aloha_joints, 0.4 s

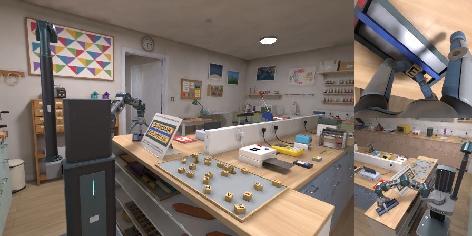R joints 71 -16 46 67 0 67 -28, 393 -562 41, 0 0 -100, 89 -46 0, 20, tips 0 -19 158, 114 0 146, 0 20 158, -113 0 146. Torso joints 576. Base. Camera -1170 181 417, 79 -60 -13, -60 -80 3
[1.240, -0.272, 0.809, 1.169, -0.003, 1.163, -0.483, 0.13, 0.000, -0.019, 0.158, 0.114, 0.000, 0.146, 0.000, 0.020, 0.158, -0.113, 0.000, 0.146, 0.576, 0.000, 0.000, 0.000]

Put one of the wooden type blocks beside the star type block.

[1.212, -0.249, 0.875, 1.072, -0.006, 1.193, -0.474, 0.03, 0.000, -0.017, 0.156, 0.114, 0.000, 0.146, 0.000, 0.015, 0.156, -0.114, 0.000, 0.146, 0.576, 0.000, 0.000, 0.000]
